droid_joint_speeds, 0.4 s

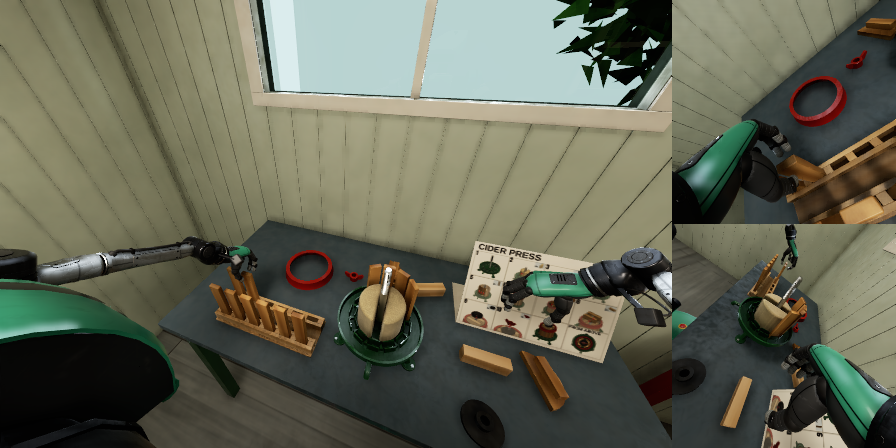R joints 55 32 -40 46 86 -84 -83, 563 -265 271, 0 0 -100, 13 99 0, 65, tips 15 6 124, 21 87 126, 4 87 126, -13 87 122, -27 89 109. L joints 30 77 -60 77 82 -22 3, 453 527 180, 0 0 -100, -100 -6 0, 35, tips 15 -21 125, 24 -72 125, 6 -72 125, -10 -40 66, -21 -39 59. Torso joints 435. Base. Camera 82 35 771, 75 32 -58, 39 -92 0

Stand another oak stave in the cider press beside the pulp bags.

[0.00, 0.00, 0.00, 0.00, 0.00, 0.00, 0.00, 0.33, 0.000, 0.000, 0.000, 0.000, 0.000, 0.000, 0.000, 0.000, 0.000, 0.000, 0.000, 0.000, 0.000, 0.000, 0.000, -0.02, -0.07, -0.01, -0.08, 0.01, 0.03, -0.05, 0.63, 0.000, 0.000, 0.000, 0.000, 0.000, 0.000, 0.000, 0.000, 0.000, 0.000, 0.000, 0.000, 0.000, 0.000, 0.000, 0.000, 0.000, 0.000, 0.000]
